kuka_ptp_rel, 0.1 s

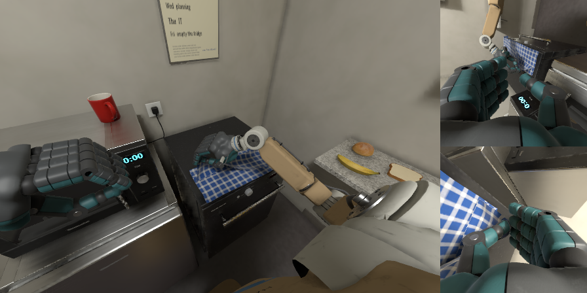R joints 8 39 117 62 -64 -19, 559 -234 146, 63 53 -56, 43 36 83, 0, tips 0 -21 178, 43 0 182, 14 0 182, -14 0 182, -43 0 182. L joints 32 34 132 94 -91 -12, 391 48 340, 8 -85 -52, -10 51 -86, 26, tips 0 27 180, 43 -24 183, 14 -24 183, -14 -24 183, -43 -24 183. Torso joints 545. Head -31 39. Camera 94 -46 604, 66 -40 -63, -52 -85 0

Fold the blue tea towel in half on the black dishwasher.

R: PTP_REL {A1 -1.08, A2 -1.34, A3 0.02, A4 -0.86, A5 0.25, A6 -1.13}
L: GRIP(26.4)
